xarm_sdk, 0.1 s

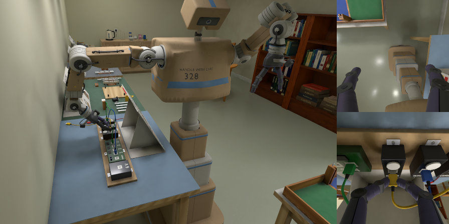R -81 -471 77, -3 69 -72, -100 1 4, 10, tips 0 -13 146, 0 13 146. L 380 152 417, 0 0 -100, 0 -100 0, 126, tips 0 75 146, 0 -74 147. Base. Camera 1051 -572 705, -84 34 -43, 36 93 4
right.set_servo_cartesian([-80.5, -470.6, 76.5, 176.6, 43.9, -92.7])
right.set_gripper_position(68)
right.move_thumb(0.0, -13.2, 145.9)
right.move_index(0.0, 13.5, 145.9)
left.set_servo_cartesian([380.2, 152.3, 416.8, -179.9, 0.1, 0.0])
left.set_gripper_position(850)
left.move_thumb(0.0, 74.6, 146.0)
left.move_index(0.0, -74.1, 146.5)
base.move(0.0, 0.0, 0.0)

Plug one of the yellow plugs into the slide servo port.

right.set_servo_cartesian([-79.8, -470.7, 74.2, 176.6, 43.9, -92.7])
right.set_gripper_position(0)
right.move_thumb(0.0, -6.1, 143.3)
right.move_index(0.0, 3.5, 141.8)
left.set_servo_cartesian([380.1, 152.2, 416.9, -180.0, 0.1, 0.0])
